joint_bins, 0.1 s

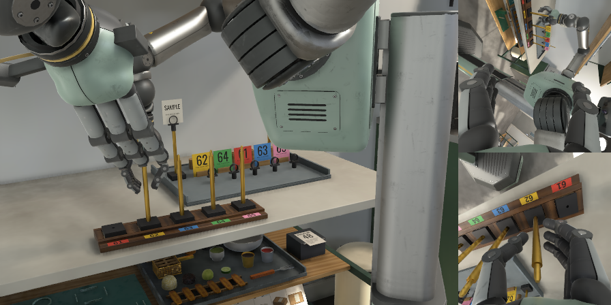R joints 100 33 -115 106 -69 3 136, 499 -169 137, 0 0 -100, 90 43 0, 25, tips 0 -20 145, 23 23 147, 0 23 146, -23 22 146. L joints 55 143 -61 129 -40 85 -132, 206 368 450, 11 -88 -47, 24 -44 87, 126, tips 0 76 145, 23 -74 147, 0 -74 147, -23 -74 147. Torso joints 851. Base. Camera -65 843 527, 31 -91 -27, -95 -31 -3

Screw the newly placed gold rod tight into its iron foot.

130 126 125 128 129 128 88 51 128 128 128 128 128 128 128 128 128 128 128 128 128 128 128 128 128 128 128 255 128 128 128 128 128 128 128 128 128 128 128 128 128 128 128 128
